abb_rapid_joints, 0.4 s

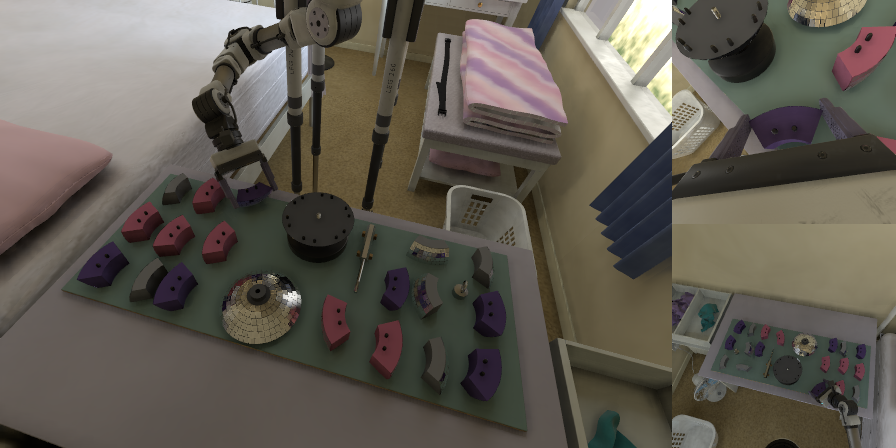R joints 115 66 -107 132 -89 57 -40, 581 -89 51, 43 58 -69, 79 -61 -2, 95. Torso joints 630. Base. Camera 1068 210 604, -63 -12 -76, -26 96 7
MoveAbsJ [114.7,66.3,-106.7,131.6,-89.2,56.7,-40.2], vmax, fine, tool0;
g_MoveTo 94.7;
Set_torso [630.0];
Set_base [0.0,0.0,0.0];

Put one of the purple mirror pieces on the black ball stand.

MoveAbsJ [116.2,65.3,-107.4,131.0,-87.7,56.1,-42.7], vmax, fine, tool0;
g_MoveTo 91.2;
